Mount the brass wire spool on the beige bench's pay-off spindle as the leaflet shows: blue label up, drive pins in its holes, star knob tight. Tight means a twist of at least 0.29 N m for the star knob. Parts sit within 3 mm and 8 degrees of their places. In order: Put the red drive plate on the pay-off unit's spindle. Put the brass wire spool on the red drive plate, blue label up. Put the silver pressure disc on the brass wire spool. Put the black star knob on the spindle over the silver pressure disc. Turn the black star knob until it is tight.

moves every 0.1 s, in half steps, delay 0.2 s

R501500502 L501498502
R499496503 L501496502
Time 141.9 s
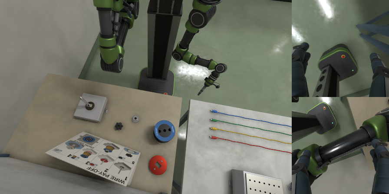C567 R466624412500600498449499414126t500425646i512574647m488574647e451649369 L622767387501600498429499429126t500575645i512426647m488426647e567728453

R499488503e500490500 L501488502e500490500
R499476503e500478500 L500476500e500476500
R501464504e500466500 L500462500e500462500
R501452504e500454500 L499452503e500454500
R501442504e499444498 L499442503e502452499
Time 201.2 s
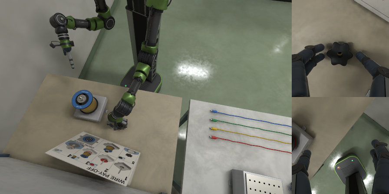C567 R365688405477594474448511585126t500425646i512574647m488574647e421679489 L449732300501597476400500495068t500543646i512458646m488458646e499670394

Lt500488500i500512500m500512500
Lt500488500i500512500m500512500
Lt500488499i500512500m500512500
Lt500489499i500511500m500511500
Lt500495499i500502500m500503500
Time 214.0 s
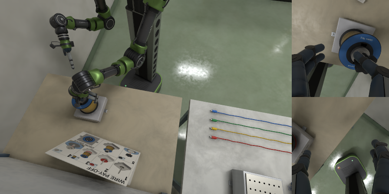C567 R365688404477594474448511585126t500425646i512574647m488574647e421679489 L410681326500600500400500503062t500537645i512458646m488458646e478661387

L475500562t500507500
L499500571
L522498566t500498500
L547500547t500496500
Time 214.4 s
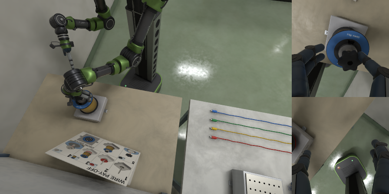C567 R365688404478594474448511585126t500425646i512574647m488574647e421679489 L402681330499600500400499502072t500547646i512458646m488458646e475660388

L559502527t500494500
L551502521t500493500
L531500526501498499500t500491500
L491500529501488499500t500488500
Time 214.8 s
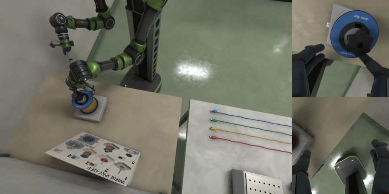C567 R365688406478594474448511585126t500425646i512574647m488574647e421679489 L407681340499600499400499503075t500550646i512458646m488458646e479665394

L450498526501476499500
L424498499500466500500t500500499
L423498467500464500500t500503500
L447498443500464500500
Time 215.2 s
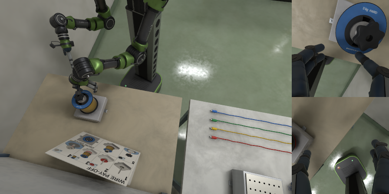C567 R365688405477594474448511585126t500425646i512574647m488574647e421679489 L407681344500600500400500497065t500540645i512458646m488458646e480666397

L477500435500468500500
L498498453499478501500
L506498476
hold
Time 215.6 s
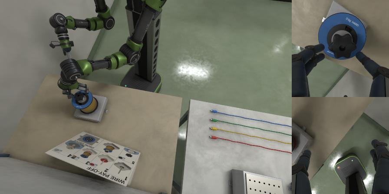C567 R364688405478594474448511585126t500425646i512574647m488574647e421679489 L396682336501600501403501475068t500543645i512458646m488458646e472661393

hold
hold
Lt500496500i500504500m500504500
Lt500488500i500512500m500512500
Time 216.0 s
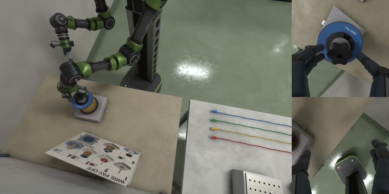C567 R365688405477594474448511585126t500425646i512574647m488574647e421679489 L396681333500600500404500471068t500543645i512458646m488458646e472660392

Lt500488500i500512500m500512500
Lt500488500i500512500m500512500
Lt500492500m500504500
Lt500491498i500504499m500506499
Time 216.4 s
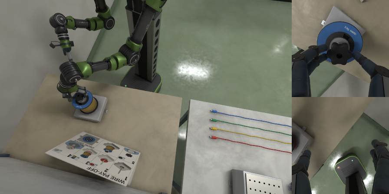C567 R365688405478594474448511585126t500425646i512574647m488574647e421679489 L396682333500600500404500471050t500534646i512467646m488467647e472660392

Lt500482494i500510497m500514496
Lt500474490i500516495m500520494
L504498502500502500500t500476491
L504496502500514500500t500474491i500519495m500522494
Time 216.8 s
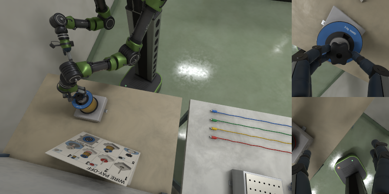C567 R365688405478594474448511585126t500425646i512574647m488574647e421679489 L396682333500600500404500471042t500530645i512472646m488470646e472660392

L505496503500530500500
L505496503499540501500
L504496502499544501500i500518495m500521494
L504496502501544501500
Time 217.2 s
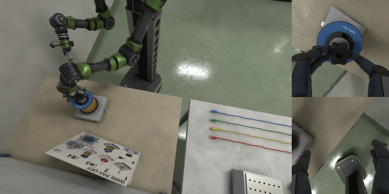C567 R365688405478594474448511585126t500425646i512574647m488574647e421679489 L396682333500600500403500478041t500530645i512473646m488470646e472660391

L504496502501544501500
L504496502501542501500
L506496500499536501500
L506496500499528501500
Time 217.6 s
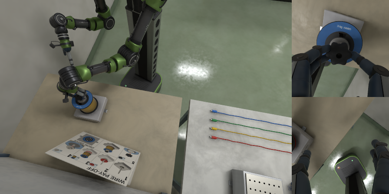C567 R365688405478594474448511585126t500425646i512574647m488574647e421679489 L396682334500600500400500506041t500530645i512473646m488470646e471658389

L506496500500518500500
L506496500500514500500
hold
L506496500501510501500
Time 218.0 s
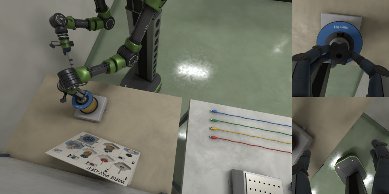C567 R365688405478594474448511585126t500425646i512574647m488574647e421679489 L396682334500600500402500520041t500530645i512473646m488470646e471657387

L506496500501510501500
L506496500499512501500
L506496500499510501500
L506496500499510501500
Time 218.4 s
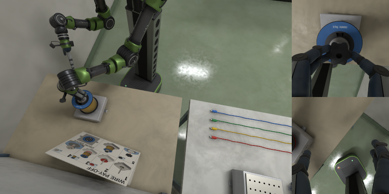C567 R365688405478594474448511585126t500425646i512574647m488574647e421679489 L396682334500600501403500525041t500530645i512473646m488470646e471656386

L506496500500510500500
L506496500500510500500
L506496500500512500500
L506496500501516501500
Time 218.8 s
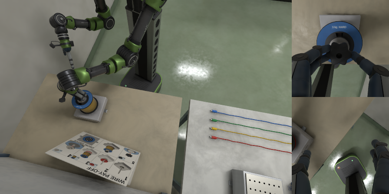C567 R365688405478594474448511585126t500425646i512574647m488574647e421679489 L396682334500600500404500529041t500530645i512473646m488470646e470656386

L506496500501520501500
L506496500500522500500
L506496500499522501500
L504498502500496500500
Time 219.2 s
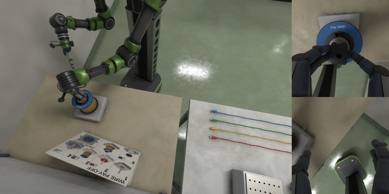C567 R365688405478594474448511585126t500425646i512574647m488574647e421679489 L396682334500600501407500536041t500530645i512473646m488470646e470655385

hold
hold
L504498502
hold
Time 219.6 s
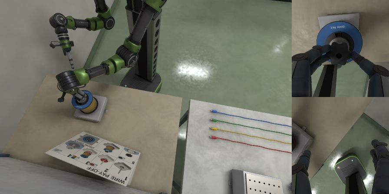C567 R365688405478594474448511585126t500425646i512574647m488574647e421679489 L396682334500600500407500536041t500530645i512473646m488470646e470655385

Lt500483495i500512497m500514497
Lt500496499i500503499m500503499
L504496502t500501500i500499500m500499500
Lt500502500i500498500m500498500
Lt500503500i500496500m500497500
Lt500504500i500493500m500495500
Lt500514500i500483500m500485500
Lt500515500i500482500m500485500
